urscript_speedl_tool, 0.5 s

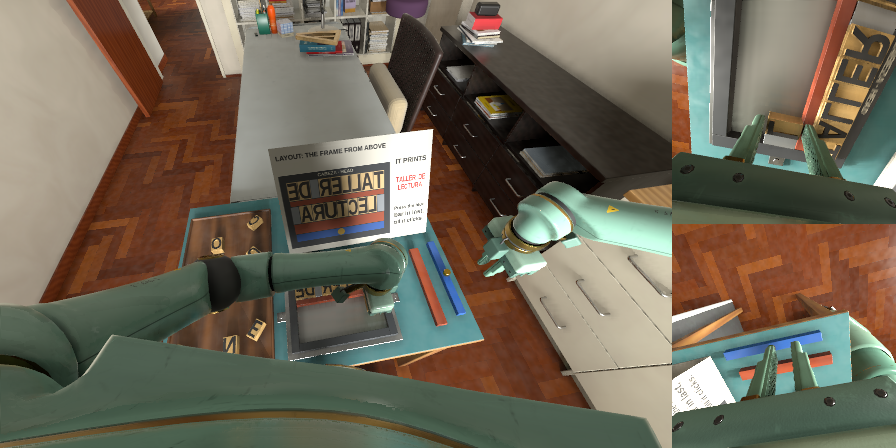R 345 523 242, 0 100 0, 16 0 -99, 18. L 84 616 194, 0 100 0, -17 0 99, 47. Base. Camera 655, 0 82 57, 100 0 0

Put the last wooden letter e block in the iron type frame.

speedl(in_tool([0.000, 0.000, 0.000, 0.00, 0.00, 0.00]), a=5) # right
rq_move(212) # right
speedl(in_tool([0.005, 0.000, -0.025, -0.01, 0.00, -0.05]), a=5) # left
rq_move(146) # left
set_base([0.000, 0.000, 0.000])
